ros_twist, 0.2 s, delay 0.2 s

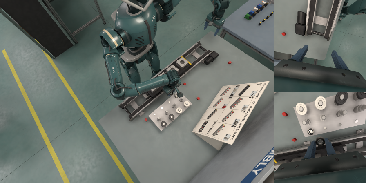R 469 -100 1029, 4 0 -100, -1 -100 0, 31. L 320 430 1071, 0 0 -100, -100 0 0, 80. Base. Camera 682 -409 1943, -37 15 -92, 62 77 -13

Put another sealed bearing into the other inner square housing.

right_twist: {linear: {x: -0.161, y: 0.179, z: -0.004}, angular: {x: -0.01, y: -0.20, z: 0.00}}
right_gripper: {position: 0.019}
left_twist: {linear: {x: 0.000, y: 0.000, z: 0.000}, angular: {x: 0.00, y: 0.00, z: 0.00}}
left_gripper: {position: 0.080}
cmd_vel: {linear: {x: 0.000, y: 0.000}, angular: {z: 0.00}}
